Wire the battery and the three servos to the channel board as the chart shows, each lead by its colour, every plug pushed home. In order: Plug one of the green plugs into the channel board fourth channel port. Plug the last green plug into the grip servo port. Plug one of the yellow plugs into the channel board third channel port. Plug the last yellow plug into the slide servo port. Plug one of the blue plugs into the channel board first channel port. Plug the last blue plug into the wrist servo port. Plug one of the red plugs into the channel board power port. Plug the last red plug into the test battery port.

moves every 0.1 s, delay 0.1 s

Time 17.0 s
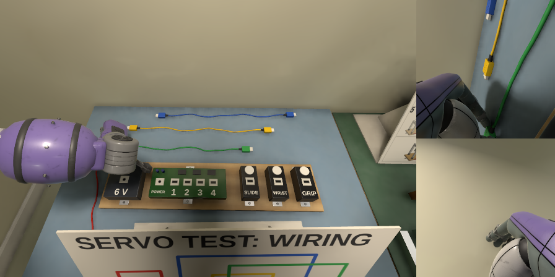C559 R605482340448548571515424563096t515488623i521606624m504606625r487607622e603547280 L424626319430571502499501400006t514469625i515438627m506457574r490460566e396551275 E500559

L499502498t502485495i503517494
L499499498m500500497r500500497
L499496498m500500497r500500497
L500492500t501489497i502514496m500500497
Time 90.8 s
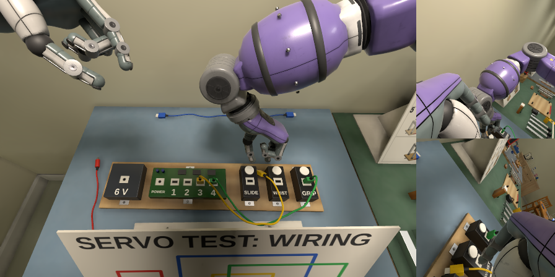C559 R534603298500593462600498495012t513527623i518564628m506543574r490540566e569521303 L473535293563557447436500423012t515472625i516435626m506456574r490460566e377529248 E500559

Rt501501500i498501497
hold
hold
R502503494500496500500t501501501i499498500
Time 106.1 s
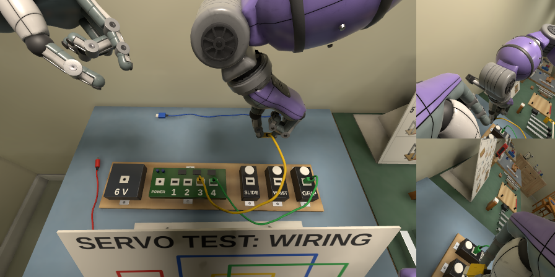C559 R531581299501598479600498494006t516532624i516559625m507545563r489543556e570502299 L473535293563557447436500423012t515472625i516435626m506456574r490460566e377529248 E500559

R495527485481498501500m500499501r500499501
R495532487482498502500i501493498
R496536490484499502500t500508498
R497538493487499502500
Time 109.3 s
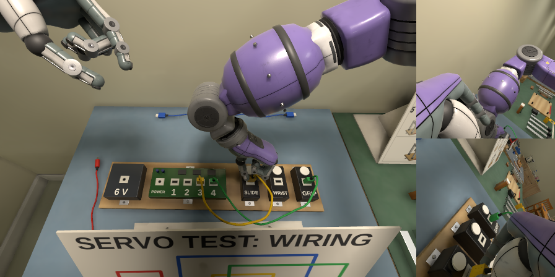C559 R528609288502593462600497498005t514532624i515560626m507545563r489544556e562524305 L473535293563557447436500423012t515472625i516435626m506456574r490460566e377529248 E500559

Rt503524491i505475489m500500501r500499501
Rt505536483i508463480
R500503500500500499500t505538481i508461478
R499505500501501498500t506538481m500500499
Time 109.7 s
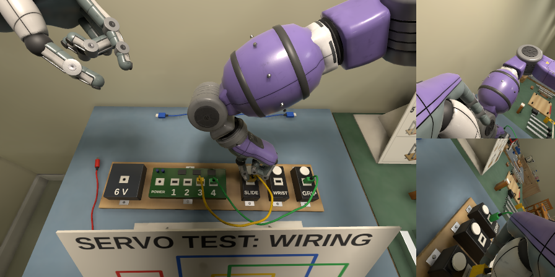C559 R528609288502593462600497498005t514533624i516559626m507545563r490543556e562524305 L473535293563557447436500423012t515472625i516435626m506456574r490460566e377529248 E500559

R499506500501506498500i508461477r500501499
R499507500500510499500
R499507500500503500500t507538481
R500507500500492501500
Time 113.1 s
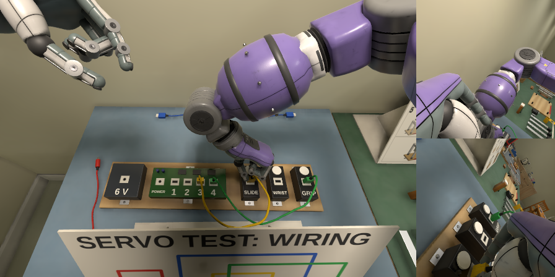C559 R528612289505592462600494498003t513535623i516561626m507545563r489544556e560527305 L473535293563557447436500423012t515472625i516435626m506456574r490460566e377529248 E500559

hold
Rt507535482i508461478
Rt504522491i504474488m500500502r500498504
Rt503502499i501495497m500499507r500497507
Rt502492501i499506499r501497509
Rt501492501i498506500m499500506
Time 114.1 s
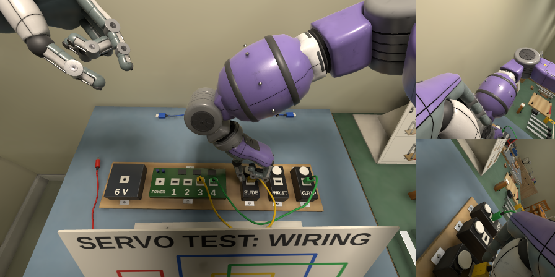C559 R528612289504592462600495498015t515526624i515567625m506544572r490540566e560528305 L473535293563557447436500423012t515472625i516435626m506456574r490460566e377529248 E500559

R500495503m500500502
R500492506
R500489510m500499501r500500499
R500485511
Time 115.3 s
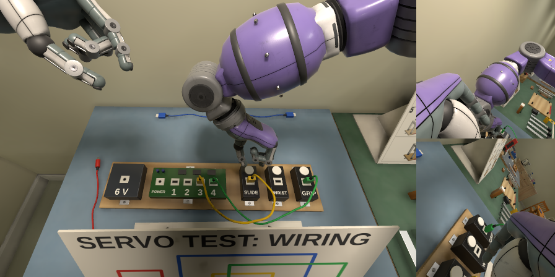C559 R528603294504593462600495498014t515527624i515567625m506543574r490540566e562521304 L473535293563557447436500423012t515472625i516435626m506456574r490460566e377529248 E500559

L500487504506500507500t500501500i499499500
L500488506509501510500
L500496509511501512500
L499504513513501514500
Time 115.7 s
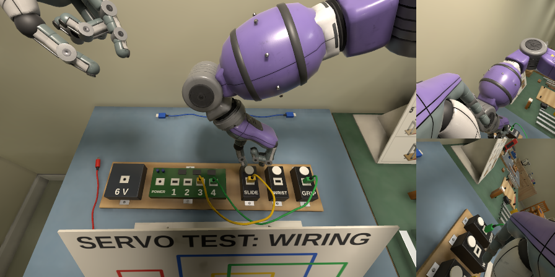C559 R528603294504593462600495498014t515527624i515567625m506543574r490540566e562521304 L472532295556568453435500424013t515473625i515434626m506456574r490460566e378528252 E500559

L498510516514501515500
L498516519514501514500
L498522521514501514500
L498529523513501515500
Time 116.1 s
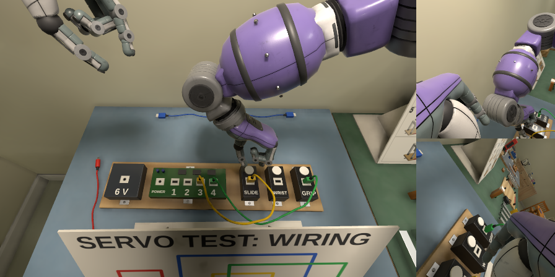C559 R528603294504593462600495498014t515527624i515567625m506543574r490540566e562521304 L471537303539586468434502425013t515473625i515434626m506456574r490460566e381527258 E500559

L497534524514501515500
L497538526514501515500
L497540526514501515500
L497544527514501515500
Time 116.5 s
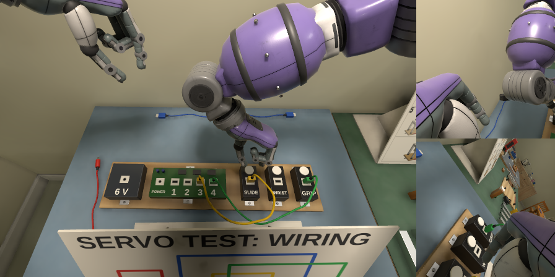C559 R528603294504593462600495498014t515527624i515567625m506543574r490540566e562521305 L469552314519597485432502426013t515473625i515434626m506456574r490460566e384530264 E500559

L497546526514501515500e505511509
L497550526514501515500e507513510
L497550526514501515500e508516510
L497550525514501515500
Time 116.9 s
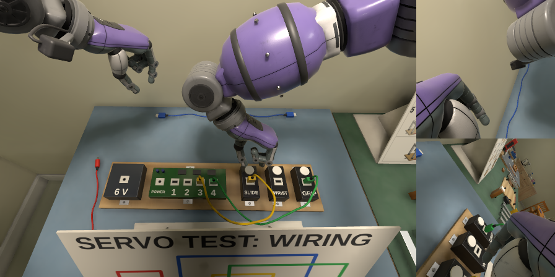C559 R528602294504593462600495498014t515527624i515567625m506543574r490540566e562521304 L467572326497600504431501428013t515473625i515434626m506456574r490460566e387534268 E500559

L497550524514501514500
L497550522514501514500
L498551520515501515500
L499548518515501515500
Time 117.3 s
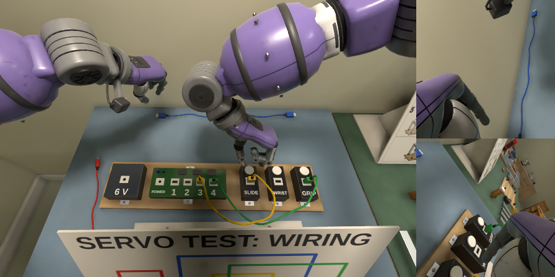C559 R528603294504593462600495498014t515527624i515567625m506543574r490540566e562521304 L465592337477595523430501429013t515473625i515434626m506456574r490460566e391543273 E500559

L499545515514501515500
L499539511513501514500e515523505
L500533508511501511500e513520503
L500530505508501508500e510518501
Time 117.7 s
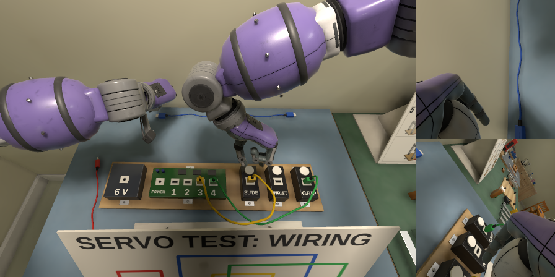C559 R528603294504593462600495498014t515527624i515567625m506543574r490540566e562521304 L463609344459582541429500430013t515473625i515434626m506456574r490460566e398554275 E500559

L500527503e508515499
L499515502502500502500e504508499
L500505501
hold
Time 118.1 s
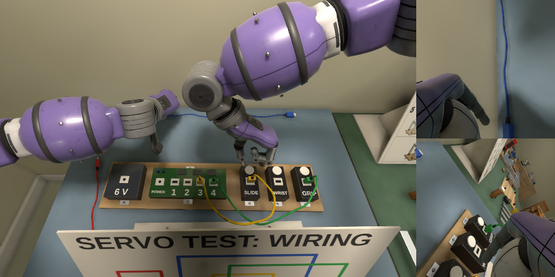C559 R528602294504593462600495498014t515527624i515567625m506543574r490540566e562521304 L463617345455577546428499430013t515473625i515434626m506456574r490460566e401560275 E500559

hold
L500505503
L500510507
L500512508500500499500
L500511508
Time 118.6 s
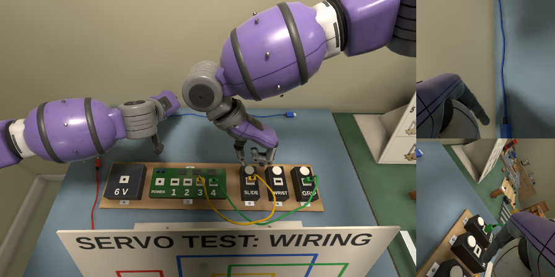C559 R528602294504593462600495498014t515527624i515567625m506543574r490540566e562521304 L463618346455577546428499430013t515473625i515434626m506456574r490460566e402561276 E500559

L500512505
L500513502
L500511500
L500508500
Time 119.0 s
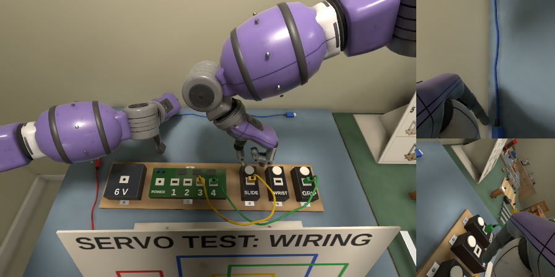C559 R528602294504593462600495498014t515527624i515567625m506543574r490540566e562521304 L463624349455577546428500430013t515473625i515434626m506456574r490460566e404563276 E500559

L500506498
L499505496t504499500
L498504492t505499500
L499502487t502499500
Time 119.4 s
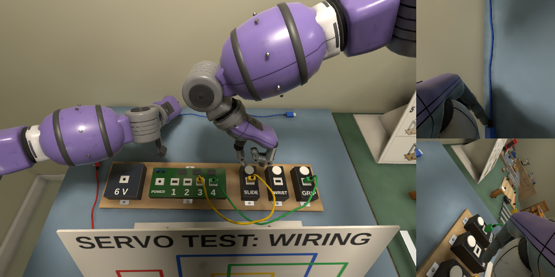C559 R528603294504593462600495498014t515527624i515567625m506543574r490540566e562521304 L463626348455577546428500430013t514473625i515434626m506456574r490460566e404564275 E500559

L499502482t501500500
L499502480i500501499e493499493
L499502481i501502499
L499501483t502501500
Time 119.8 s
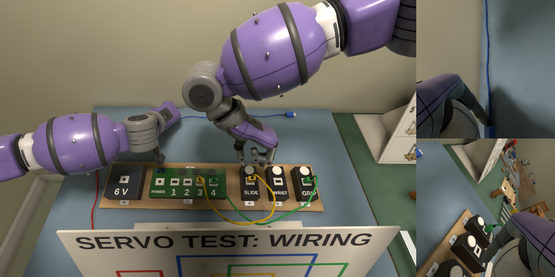C559 R528602294504593462600495498014t515527624i515567625m506543574r490540566e562521304 L463626342456577546428500430012t514472624i515433626m506456574r490460566e402565273 E500559

L499496490
L500489497t502502500
L500479501t500501500
L500474501t499500500i499499500
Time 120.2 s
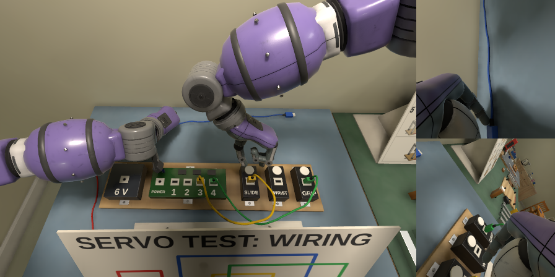C559 R528603294504592462600495498014t515527624i515567625m506543574r490540566e562521304 L463624337455577546428500430013t516473624i516434625m506456574r490460566e400564271 E500559

L500481500
hold
hold
hold
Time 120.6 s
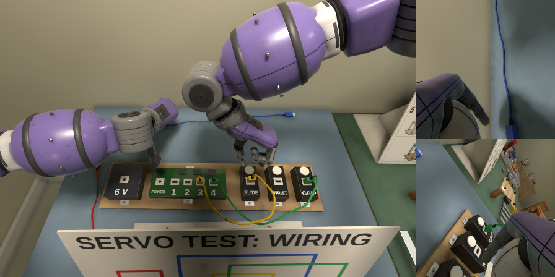C559 R528603294504593462600495498014t515527624i515567625m506543574r490540566e562521304 L463617337455577546428500430013t515473624i515434625m506456574r490460566e399561272 E500559

R500485503 Lt500501500i500499500
R500470505
R501464506499505502500e510473495
R503470504497510503500e511470493 L500498500
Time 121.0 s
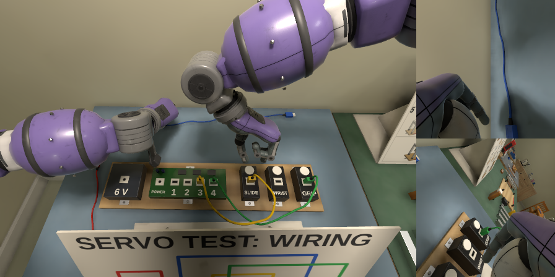C559 R528596295504593462600495498014t515527624i515567625m506543574r490540566e563517304 L463617338455577546428500430014t515473624i515433625m506456574r490460566e399561272 E500559

R504476503495514505500e514480493 L500485501500499500500
R504482502495516506500e520491493 L500471501501496501500
R504486501494518506500 L502461501501491502500e506489515
R505487501494519506500 L502456501501486503500
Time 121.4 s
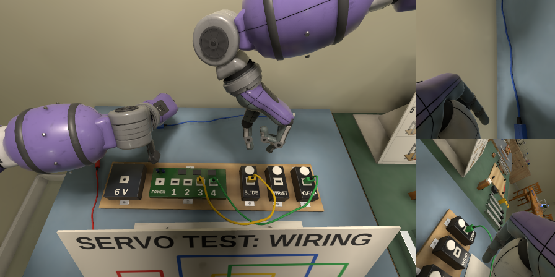C559 R529586296491590458598501480014t515527624i515567625m506543574r490540566e570509301 L463611338454577545430500429014t515474624i515433625m506456574r490460566e399559273 E500559

R505489500494519506500 L502458502501483504500
R505491499495518506500 L502465502501482504500
R505492499495518506500 L502473503501481504500
R506493498495518506500 L502483503501481504500
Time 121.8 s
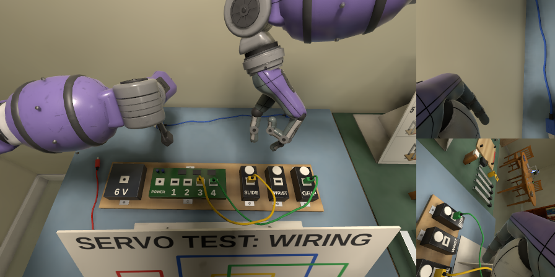C559 R530581296472585456589506454014t515527624i515567625m506543574r490540566e580509297 L463594338442574535447499415014t515474624i515433625m506456574r490460566e405557281 E500559

R506494497494518506500 L502494503501481505500
R505495497494517506500 L502502503501481505500e529505516
R505496497494517506500 L503512503501482504500e528504514
R505497497495518506500 L503521503501482504500e526490518
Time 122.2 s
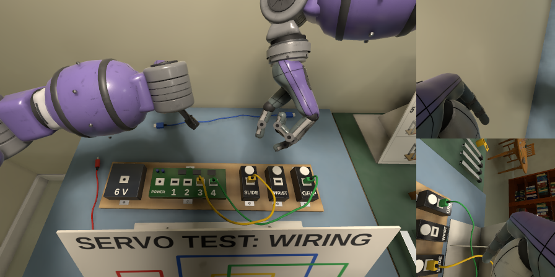C559 R531578296453579460573509432014t515527624i515567625m506543574r490540566e590512293 L463591338430570518472497404014t515474624i515433625m506456574r490460566e417559289 E500559

R505498497495518506500 L501530503501482504500e527482520
R505499497494518506500 L500536503502482504500e529487517
R504500496494517506500 L500540502501485503500e527505508
R504500496495517506500 L500539502501488503500e524516500
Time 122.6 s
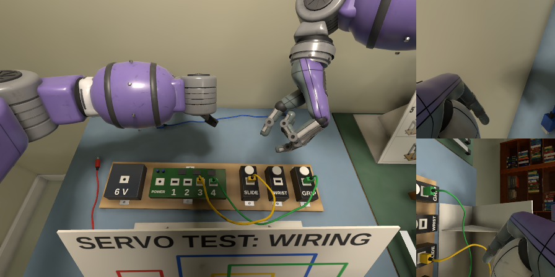C559 R533576295437571468552508415014t515527624i515567625m506543574r490540566e600515286 L464602339424565500499499400014t515474624i515433625m506456574r490460566e429554296 E500559

R504500496495518506500 L500533501501493501500
R503500496495518506500 L501527500
R503501497495516505500 L500516499
R502501498495515505500
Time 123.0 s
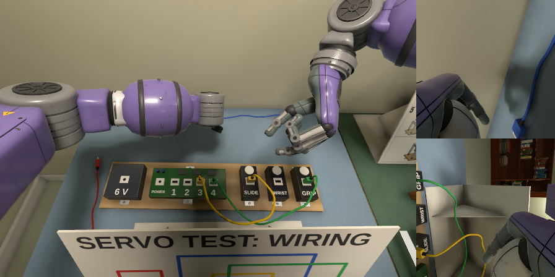C559 R534576294425563481528505404014t515527624i515567625m506543574r490540566e608518278 L464616339423563491511500401014t515474624i515433625m506456574r490460566e436561295 E500559

R502501498496512504500
R501501498497509503500
R501500499499505502500
hold
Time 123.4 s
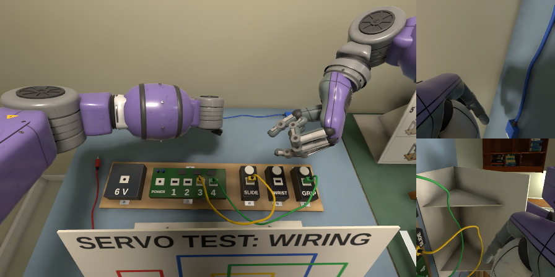C559 R534576293419558491511501401014t515527624i515567625m506543574r490540566e614521271 L464618339423563492510500401014t515474624i515433625m506456574r490460566e436561295 E500559

hold
hold
L500507500500501500500
L500513500500502499500
